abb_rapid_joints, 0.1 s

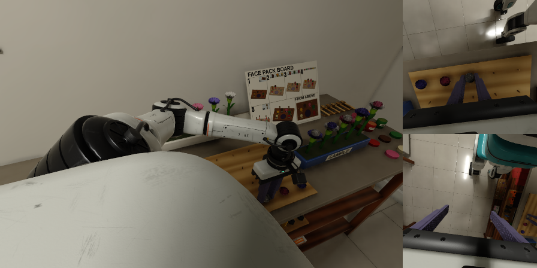R joints 99 42 -62 119 -65 115 -95, 331 -169 372, 0 0 -100, 0 100 0, 128. L joints 40 58 -52 98 -115 86 -58, 437 353 31, 0 0 -100, -100 0 0, 28. Torso joints 402. Base. Head 69 39. Camera 101 80 602, 28 72 -63, 93 -36 0
T_ROB_R: MoveAbsJ [99.4,41.8,-62.1,119.0,-65.4,115.3,-95.4], vmax, fine, tool0;
T_ROB_R: g_MoveTo 128.0;
T_ROB_L: MoveAbsJ [39.5,58.0,-51.6,97.6,-114.8,86.3,-58.5], vmax, fine, tool0;
T_ROB_L: g_MoveTo 27.5;
Set_torso [401.7];
Set_base [0.0,0.0,0.0];
Set_head [68.8,39.0];

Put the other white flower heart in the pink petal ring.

T_ROB_R: MoveAbsJ [99.4,41.8,-62.1,119.0,-65.3,115.3,-95.4], vmax, fine, tool0;
T_ROB_L: MoveAbsJ [40.3,58.5,-51.2,98.5,-114.0,87.5,-58.1], vmax, fine, tool0;
T_ROB_L: g_MoveTo 17.8;
Set_base [0.2,0.0,0.0];
